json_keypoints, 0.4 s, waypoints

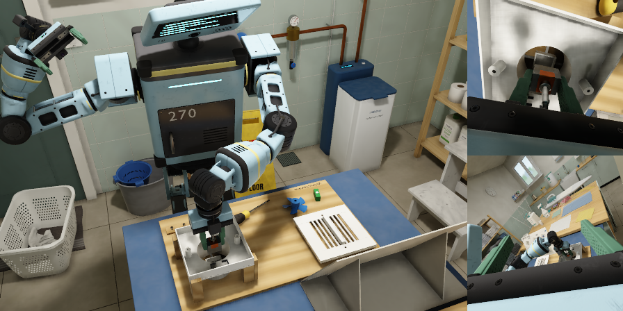R 214 -345 584, 89 45 -7, 37 -82 -44, 110. L 526 -44 113, 0 1 -100, -9 100 1, 40. Base. Camera 1322 -148 988, -79 17 -59, 24 97 -3
{"right": {"points": [106.4, -398.2, 592.3, 189.2, -291.7, 612.8, 237.8, -397.8, 555.5]}, "left": {"points": [526.4, -45.2, 232.8, 523.6, -14.6, 113.1, 529.1, -73.9, 112.6]}, "base": [0.0, 0.0, 0.000]}

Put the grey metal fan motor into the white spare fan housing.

{"right": {"points": [106.0, -398.2, 592.4, 188.8, -291.7, 613.0, 237.4, -397.8, 555.7]}, "left": {"points": [526.5, -45.9, 178.3, 525.7, -35.2, 58.4, 527.6, -55.1, 58.3]}, "base": [-0.2, 0.2, 0.000]}
